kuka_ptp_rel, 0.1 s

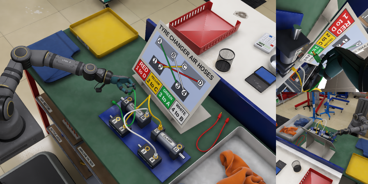R joints 133 -83 97 101 -6 0 1, 581 -238 135, 1 -99 -11, 100 2 -8, 0, tips 14 32 91, 15 46 92, 6 37 53. Torso joints 528. Base. Camera 0 -925 1315, 40 45 -80, 78 -63 4

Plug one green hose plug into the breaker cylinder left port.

PTP_REL {A1 0.03, A2 -0.02, A3 0.80, A4 0.88, A5 12.95, A6 -2.39, A7 -13.78}
